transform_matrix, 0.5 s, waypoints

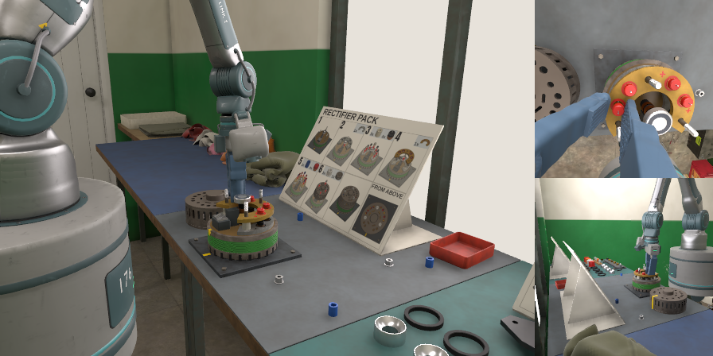R 358 251 109, 2 -11 -99, 13 -99 11, 20. Camera 328 -632 399, 10 96 -27, 99 -11 0
matrix: 0.992 0.127 0.015 0.358 0.128 -0.985 -0.111 0.251 0.001 0.113 -0.994 0.109; gripper: 0.020

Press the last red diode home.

matrix: 0.992 0.127 0.016 0.358 0.128 -0.986 -0.110 0.251 0.002 0.112 -0.994 0.117
